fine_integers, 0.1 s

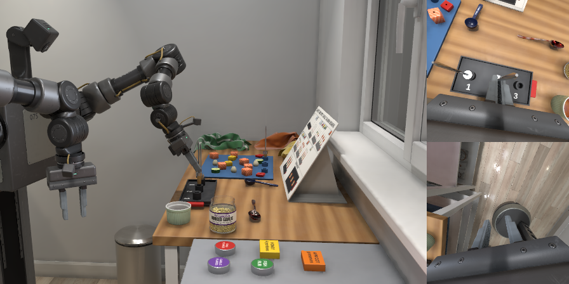R 400 -268 102, 0 0 -100, -71 -71 0, 32. L 545 232 100, 51 13 -85, 24 -97 0, 4. Base. Camera 1056 -1172 511, -30 93 -21, 95 31 0
40008,-26806,10217,29010,-12029,-13,3221,54490,23248,10011,-29332,-3591,-8399,372,0,0,0

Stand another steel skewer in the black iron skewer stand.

39999,-26802,10224,29010,-12029,-14,3221,54461,23254,8882,-29331,-3590,-8402,0,-3,0,-4
